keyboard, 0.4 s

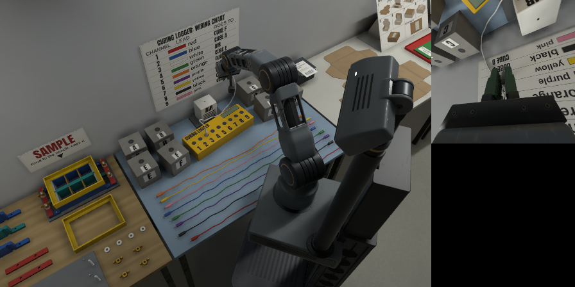R 3 989 1170, -17 87 47, -95 -2 -31, 11. Base. Camera 1242, -3 78 62, 100 4 0

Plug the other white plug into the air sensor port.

> a52 f46 s19 q9 x11
